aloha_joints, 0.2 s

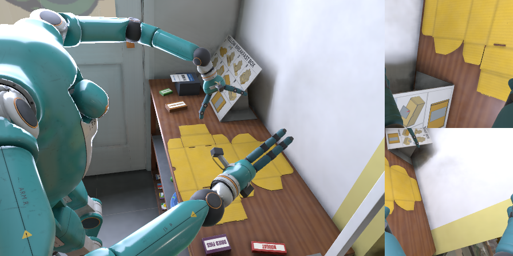R joints 31 76 -33 106 7 7 96, 563 -262 1054, 78 63 -7, 35 -33 88, 126, tips 0 -102 126, 12 101 129, -12 101 129. L joints 73 50 -68 77 72 -54 50, 642 190 891, 45 -20 -87, -89 -14 -43, 126, tips 0 102 126, 12 -103 129, -12 -103 129. Torso joints 487. Base. Camera 241 -733 1533, 23 76 -61, 97 -22 8
[1.277, 0.881, -1.184, 1.339, 1.259, -0.944, 0.871, 1.00, 0.000, 0.102, 0.126, 0.012, -0.103, 0.129, -0.012, -0.103, 0.129, 0.533, 1.335, -0.583, 1.851, 0.128, 0.131, 1.680, 1.00, 0.000, -0.102, 0.126, 0.012, 0.101, 0.129, -0.012, 0.101, 0.129, 0.487, 0.000, 0.000, 0.000]

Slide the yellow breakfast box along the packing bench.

[1.277, 0.881, -1.184, 1.339, 1.259, -0.944, 0.870, 1.00, 0.000, 0.102, 0.126, 0.012, -0.103, 0.129, -0.012, -0.103, 0.129, 0.629, 1.278, -0.665, 1.793, 0.164, -0.011, 1.712, 1.00, 0.000, -0.102, 0.126, 0.012, 0.103, 0.128, -0.012, 0.103, 0.128, 0.487, 0.000, 0.000, 0.000]
